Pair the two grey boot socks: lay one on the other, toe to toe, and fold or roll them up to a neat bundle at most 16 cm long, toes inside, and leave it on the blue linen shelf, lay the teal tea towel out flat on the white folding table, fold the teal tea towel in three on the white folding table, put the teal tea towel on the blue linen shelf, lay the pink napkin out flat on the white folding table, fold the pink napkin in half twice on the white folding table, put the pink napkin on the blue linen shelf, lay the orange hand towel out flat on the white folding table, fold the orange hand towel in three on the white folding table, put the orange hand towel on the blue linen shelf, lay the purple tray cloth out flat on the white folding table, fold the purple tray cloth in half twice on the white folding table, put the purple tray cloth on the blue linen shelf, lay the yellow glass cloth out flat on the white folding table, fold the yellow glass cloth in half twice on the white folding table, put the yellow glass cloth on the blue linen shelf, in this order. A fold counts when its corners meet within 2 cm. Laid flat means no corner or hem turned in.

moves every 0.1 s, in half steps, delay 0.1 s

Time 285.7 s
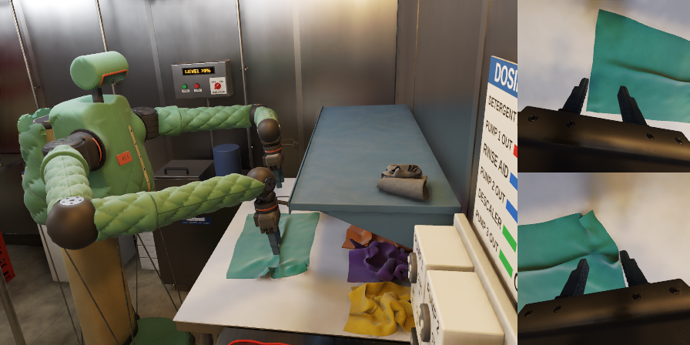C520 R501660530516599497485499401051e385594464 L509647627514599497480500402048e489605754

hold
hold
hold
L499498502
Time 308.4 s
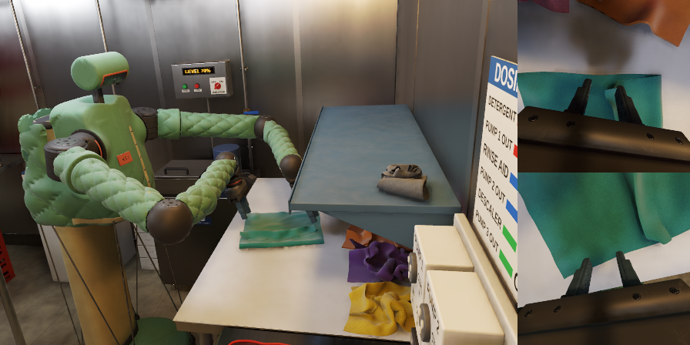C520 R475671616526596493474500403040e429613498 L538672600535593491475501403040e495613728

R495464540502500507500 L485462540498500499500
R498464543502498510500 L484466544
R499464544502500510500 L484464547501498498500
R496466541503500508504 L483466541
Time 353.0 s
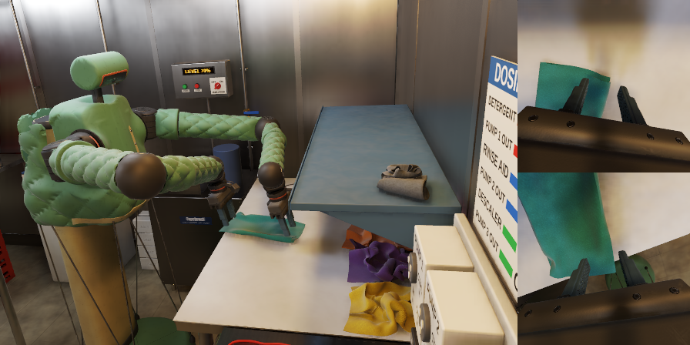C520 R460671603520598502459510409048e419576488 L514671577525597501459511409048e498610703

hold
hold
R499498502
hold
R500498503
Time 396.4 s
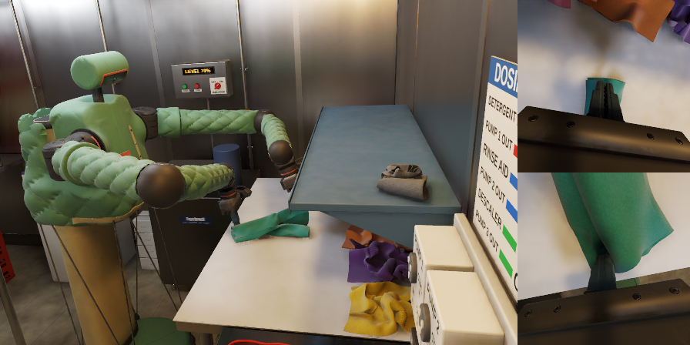C520 R466681608517599496477500403000e428587495 L530658598535592484478492403003e495607732

hold
R497500500
hold
L497498497
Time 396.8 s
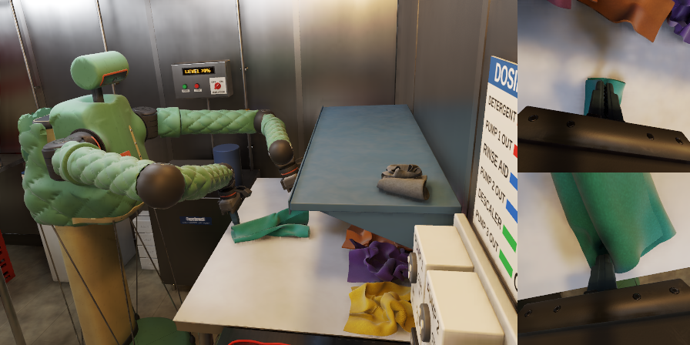C520 R466681608517599496477500403000e428587495 L530658598535592484478492403003e495607732

hold
hold
L498496499
hold
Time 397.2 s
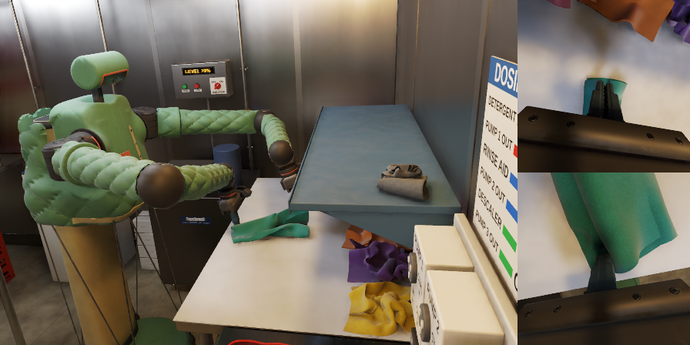C520 R466681608517599496477500403000e428587495 L530659598535592485478492403003e495607731

hold
hold
hold
hold
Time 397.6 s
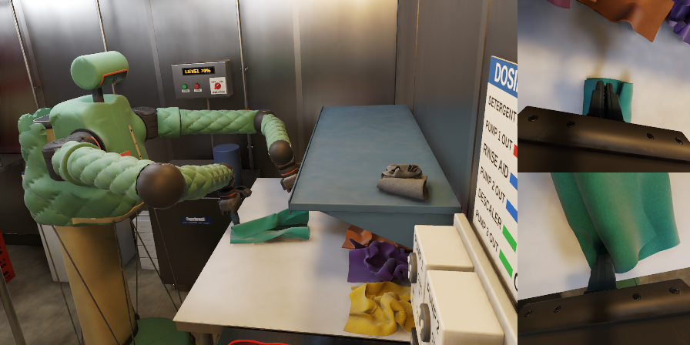C520 R466681608517599496477500403000e428587495 L530658597535592484478492403003e495607731

hold
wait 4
L497500495500498500500
L495502490503496500500
R497500500 L493506484506496500500
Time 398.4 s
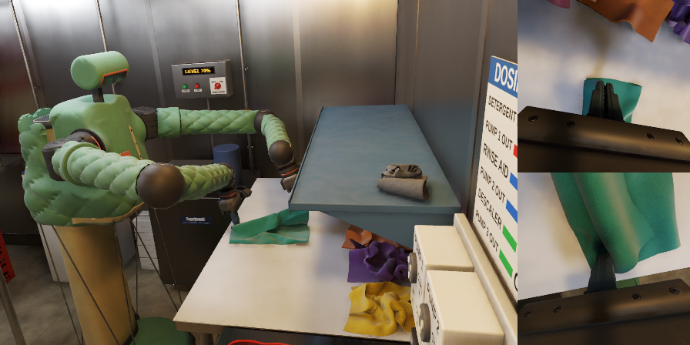C520 R466681608517599496477500403000e428587495 L530659597535592485479492403003e495608731

L493510478508494499500
L491516474510494501500
L488516471512492502500
L488516474510492501500
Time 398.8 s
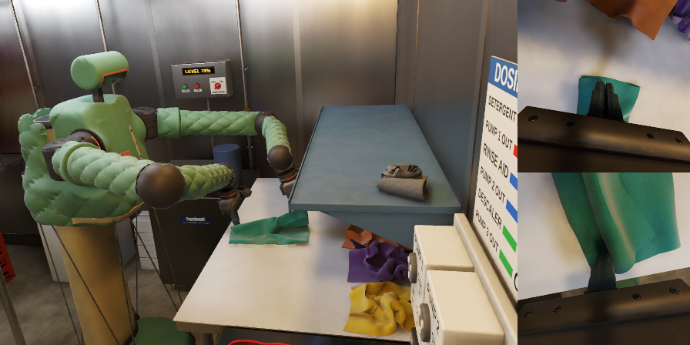C520 R466681608517599496477500403000e428587495 L528662592535593491483498402003e497608723

L488516477510494501500e505502444
L491518479510496501500
L493516478510496501500
L493520478510494501500
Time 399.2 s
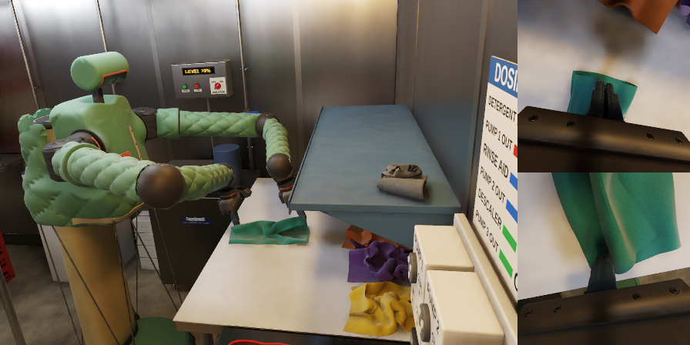C520 R466681608517599496477500403000e428587495 L527666587535594501487505401003e498608712

L493524478510494501500
L493524478510496501500
L493518481507498501500
L495512488504498501500
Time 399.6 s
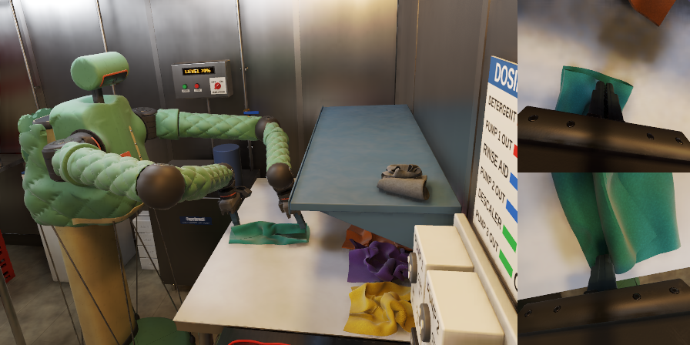C520 R466681608517599496477500403000e428587495 L525671582534594509491513401003e498610703

L495508493504498501500
hold
hold
hold
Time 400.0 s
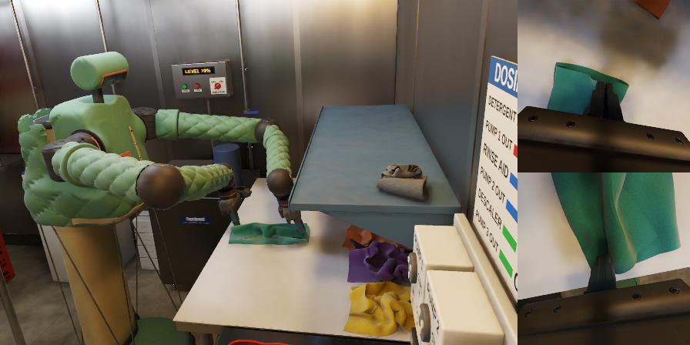C520 R466681608517599496477500403000e428587495 L525674580533594513492516402003e498611698

hold
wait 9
R499494502
R499488502
R499482502
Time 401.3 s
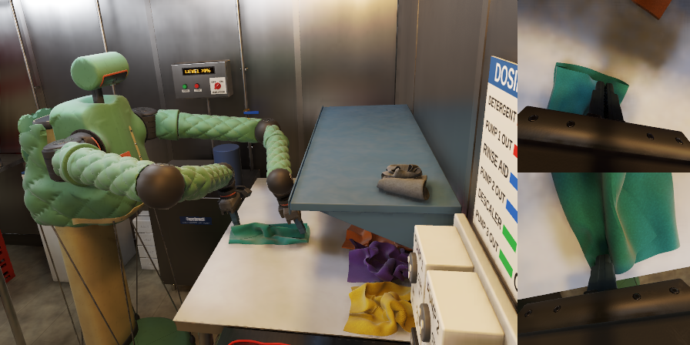C520 R466680608517599496477500403000e428587495 L525674580533594512492516402003e498611698

R497478503
R496476502
R497476500500500500514
R498476496500498500508
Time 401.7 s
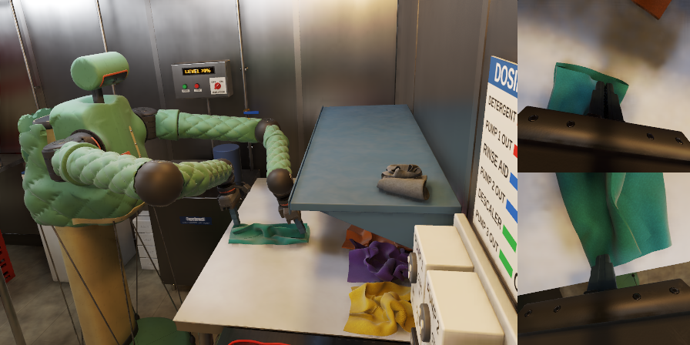C520 R466676608517599496477500403000e427584494 L525674580533594512492516402003e498611698

R498476490500494500521
R499474483500490500500
R500474476500486500529
R498478475500486500500
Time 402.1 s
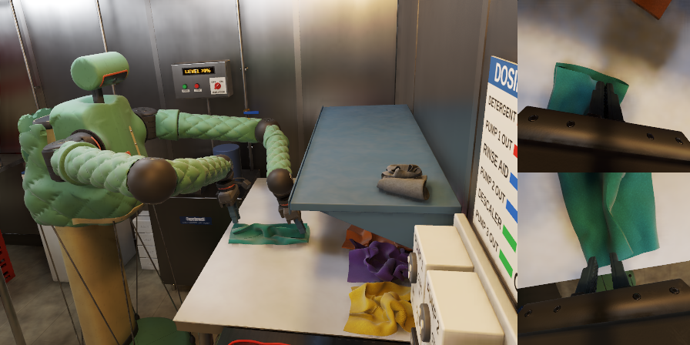C520 R466671605517599497482500402032e424581491 L525674580533594512492516402003e498611698

R498482477498486499507
R499484483497490500500
R499488489499494502500 L499498504
R500494497500496500500
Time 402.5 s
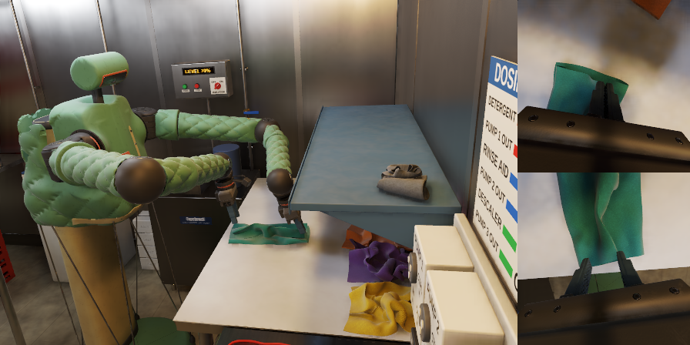C520 R466668600517599498491499400042e419579487 L525674579533594512492516402003e498611699

hold
R499498502
hold
hold
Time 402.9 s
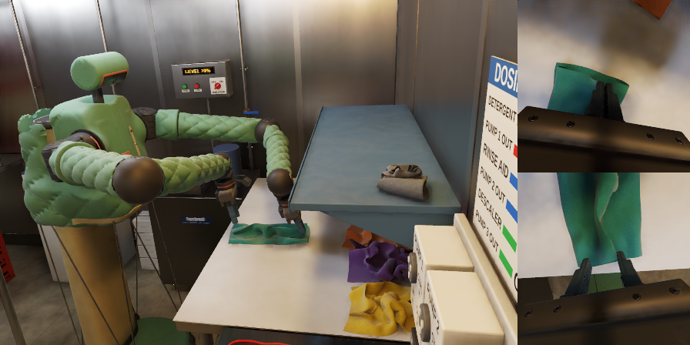C520 R466668599517598498492500400042e418579486 L525674580533594512492516402003e498611699

hold
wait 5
R499504502500498500500
R502512501500496500500
R503524500500492500500e504514501
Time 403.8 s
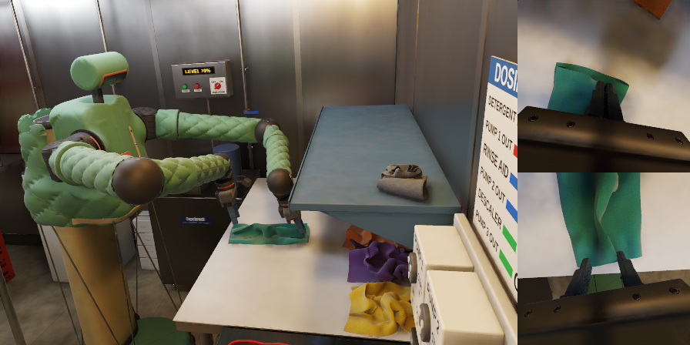C520 R466669599517599499493500400042e417579486 L525674580533594512492516402003e498611699

R504532498500490500500
R503536497500490500500
R501536496500490500500
R503528497500492500500
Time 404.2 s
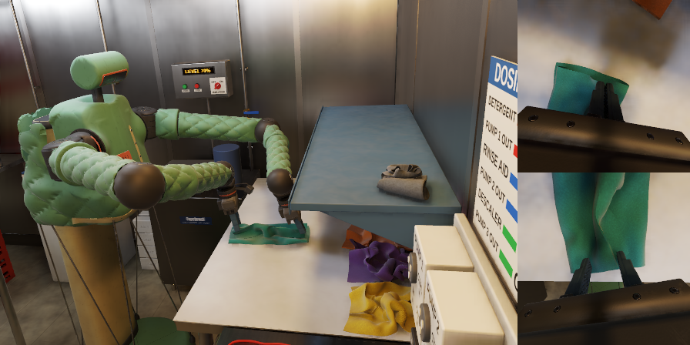C520 R467676598517599500500500400042e418582485 L525674580533594512492516402003e498610699

R500516500500494500500
R499506502
hold
hold
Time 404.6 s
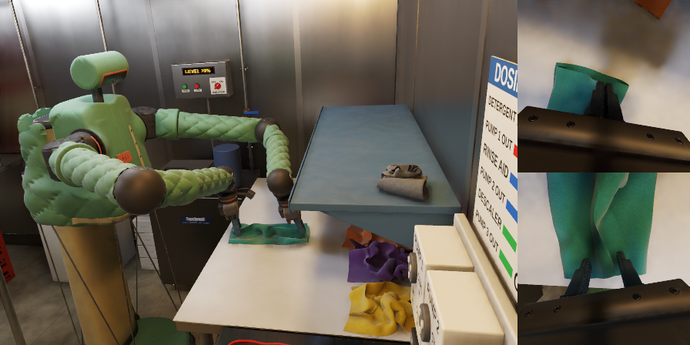C520 R468680597517599501504500400042e418585485 L525674580533594512492516402003e498610699

hold
R497498503498500499497
R497498503498500499507
hold
R500498503500500500490
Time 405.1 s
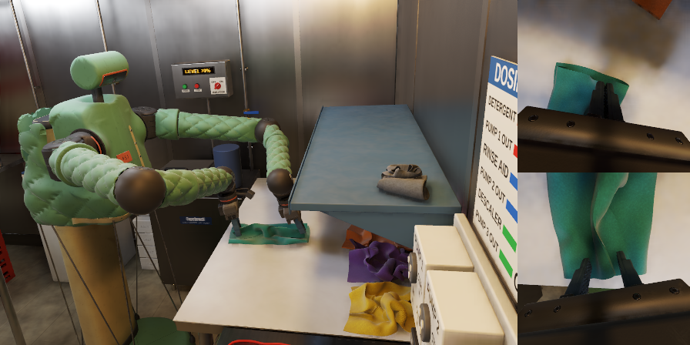C520 R467680597517598500504500400039e418585485 L525674580533594512492516402003e498610699

R500498503500500500492
hold
hold
R497496503500498500490
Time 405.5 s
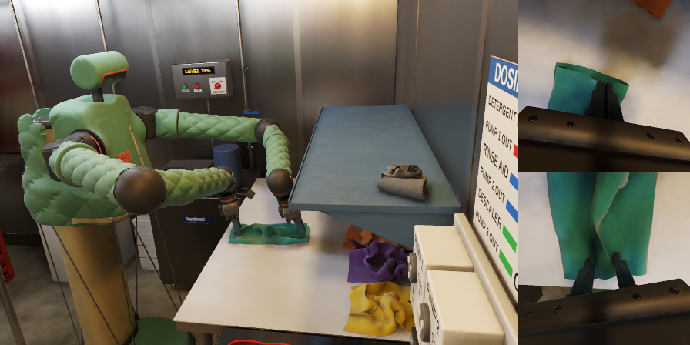C520 R468680597517599500504500400031e418585485 L525674580533594512492516402003e498610699

hold
R499498502500500500500
R499498502
hold
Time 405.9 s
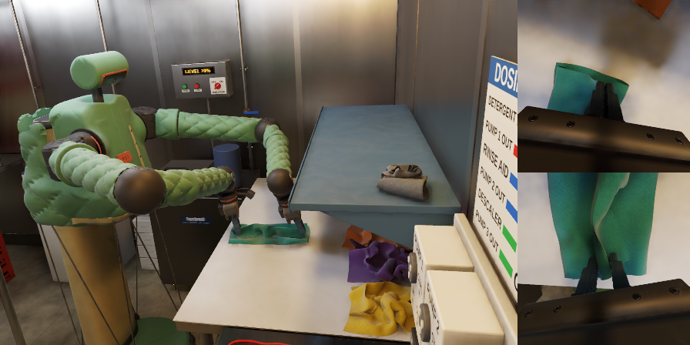C520 R468680597517599501505500400021e418585485 L525674580533594512492516402003e498610699

R497498503500500500490
hold
hold
hold
R499496502500500500493
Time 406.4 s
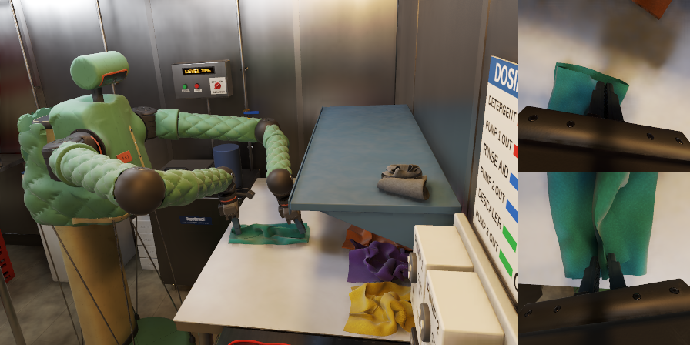C520 R468680597517599501505500400015e417585485 L525674580533594512492516402003e498610699

hold
hold
R499498504500500500494
R499498504500500500494
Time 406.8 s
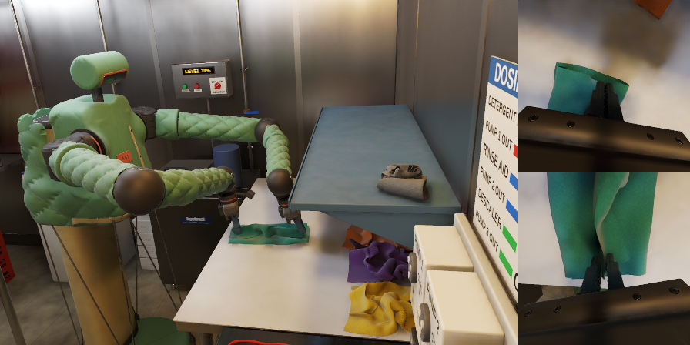C520 R468680597517599501505500400006e417585485 L525674580533594512492516402003e498610699

hold
hold
hold
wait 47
R499488504498506499500 L499488507496502499500
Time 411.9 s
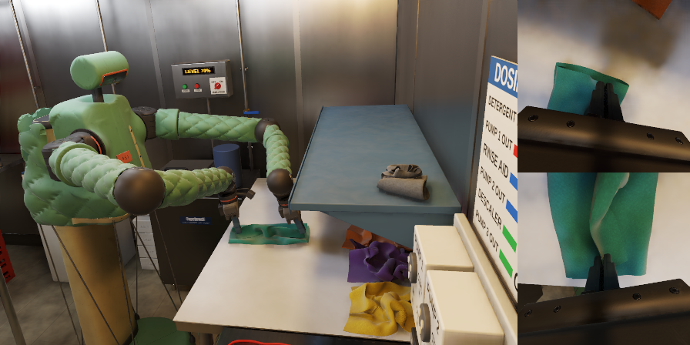C520 R468680598517599501505500400003e417585485 L525674580533594512492516402003e498610699

R499476507498514499500 L501480514493506499500
R498460512498520499500 L502470523488512498500
R497448516498526499500 L502462525484516497500
R499438520498528499500e514470517 L504454529483516499500
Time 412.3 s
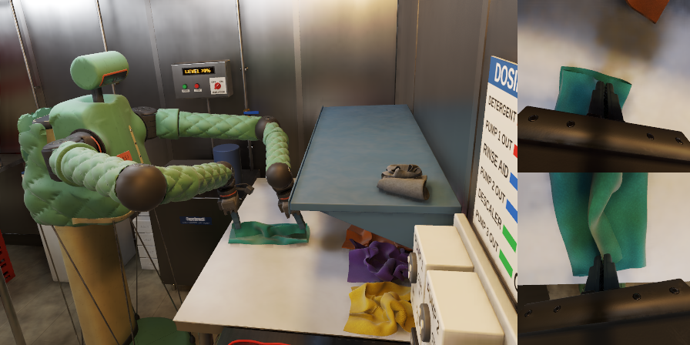C520 R468674599518598498493500400003e418583486 L525670583534594504486510401003e498609705

R502436523498524499500 L502454531484514497500
R504434527500518497500 L506450534488510495500e497488550
R502438525498510499500 L508448533494506495500
R499436526500504500500 L506446534497502495500
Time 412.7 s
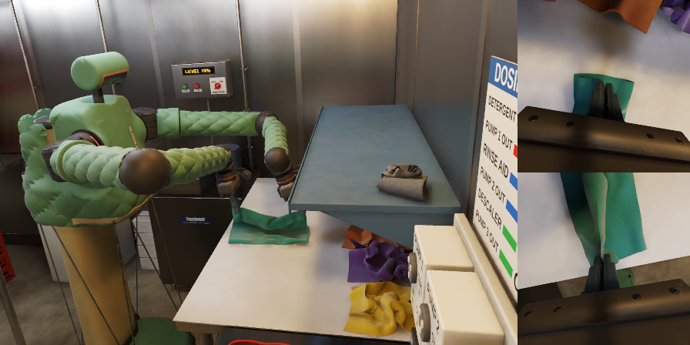C520 R468660604519598495477499403003e421575490 L527659589537593492477500403003e498607719

R498434530 L501442535498500493500
R499434536 L500434534498500490500
R499436538498500499500e518466528 L501432535498500490500e497470531
R501432543 L503430537498500490500
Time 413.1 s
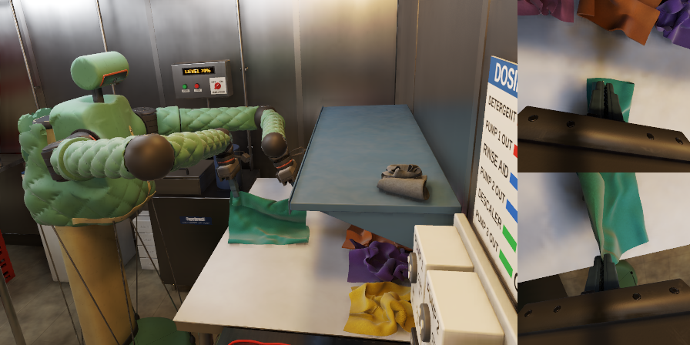C520 R468647610519598495476499403003e424568494 L528647597542590490477500403003e497602727

R501430545 L502430538498500490500
R503428542501500498500 L500428537498500490500
R503430539e514466530 L501428535498500490500e492470530
R503434534 L501432533498500493500
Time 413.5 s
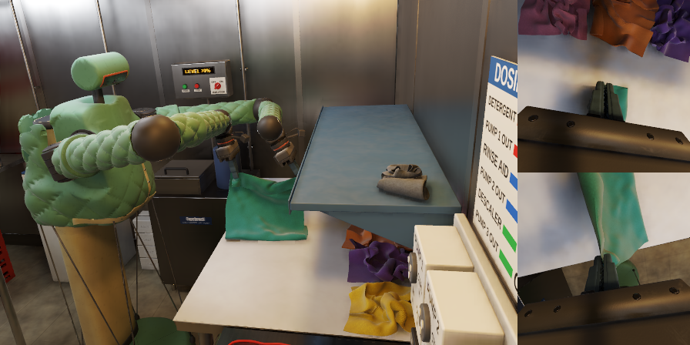C520 R469632619520598495476499403003e427558501 L529632605549586488476500403003e495594736

R501436530 L503434534500500494500
R504432529 L504430535
R507428532498500499500 L506428534500500497500e492474522
R507426535 L510424535498498496500
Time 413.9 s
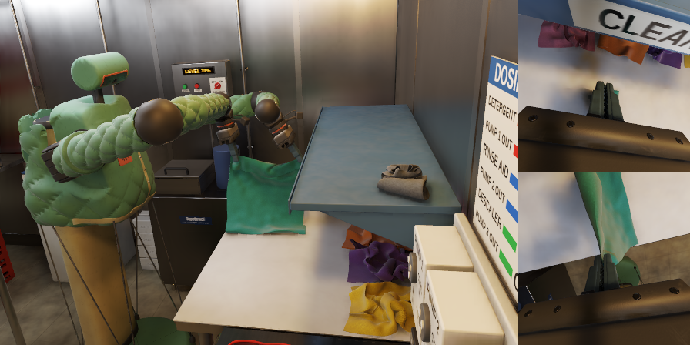C520 R471618627520598495476499403003e429550508 L530618613552584487476500403003e493587744

R506428539 L510422535
R506424539501498498500e508468533 L511420536500500497500e490472521
R506418536 L511420533500500497500
R504420532 L507422535500498497500
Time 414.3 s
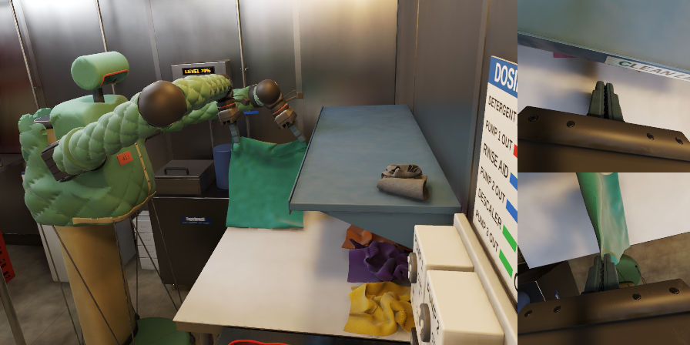C520 R473602635521598494477499403003e431541516 L533601621554583487477499403003e490580750

R504426532 L504426532
R505434531 L504432532e489476517
R505440528500498497500e505478531 L504436532500498497500
R503448521 L502444525
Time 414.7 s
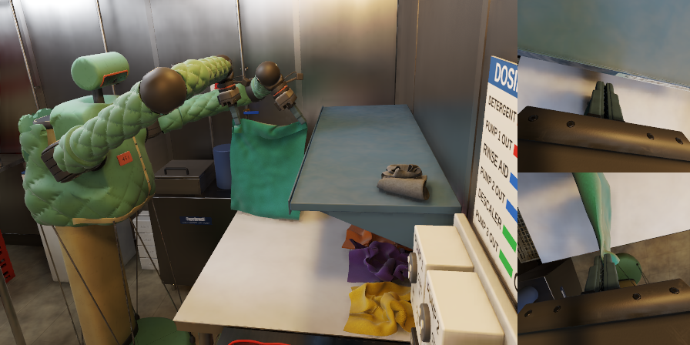C520 R474587642521598495477499403003e431533523 L534587629555582487478499403003e487574755

R501454514 L500452518
R501470508 L499468510
R500480506 L499478507
R500490503 L497488503
